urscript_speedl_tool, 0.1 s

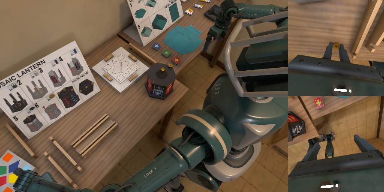R 399 806 803, 0 100 0, 74 0 67, 110. L -326 964 120, -1 100 -1, 74 1 68, 22. Base. Camera 1039, 5 86 51, 100 -6 0

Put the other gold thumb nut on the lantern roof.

speedl(in_tool([0.000, 0.000, 0.000, 0.00, 0.00, 0.00]), a=5) # right
rq_move(0) # right
speedl(in_tool([0.019, 0.143, -0.112, 0.01, 0.01, -0.03]), a=5) # left
rq_move(255) # left
set_base([0.000, 0.000, 0.00])
